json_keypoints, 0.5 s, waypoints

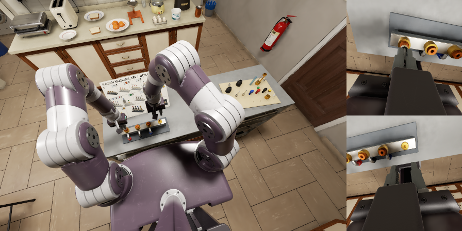R 379 -25 1042, 0 0 -100, 1 -100 0, 30. L 388 200 966, 0 0 -100, 0 -100 0, 7. Base. Camera 4 -16 1714, 45 -13 -89, -27 -96 0
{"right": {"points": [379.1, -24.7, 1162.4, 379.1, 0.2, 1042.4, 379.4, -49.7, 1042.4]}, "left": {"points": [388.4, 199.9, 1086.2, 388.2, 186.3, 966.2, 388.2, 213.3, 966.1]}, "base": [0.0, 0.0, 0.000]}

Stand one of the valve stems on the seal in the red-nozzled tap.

{"right": {"points": [379.0, -24.4, 1162.4, 379.1, 0.3, 1042.4, 379.4, -49.6, 1042.5]}, "left": {"points": [387.9, 200.2, 1077.5, 387.9, 187.7, 957.5, 387.8, 212.3, 957.4]}, "base": [-0.1, 0.1, 0.000]}
